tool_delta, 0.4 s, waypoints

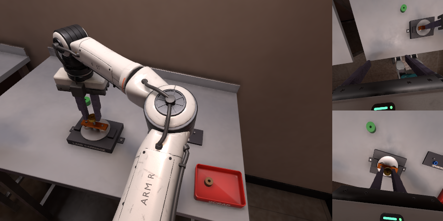R -194 483 419, 0 100 0, 100 0 -5, 29. L -472 324 363, 0 100 0, 98 0 -21, 128. Base. Camera 1470, 7 72 69, 99 -10 0

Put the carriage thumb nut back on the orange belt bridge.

R501501504500500500492 L500500500 B500500500
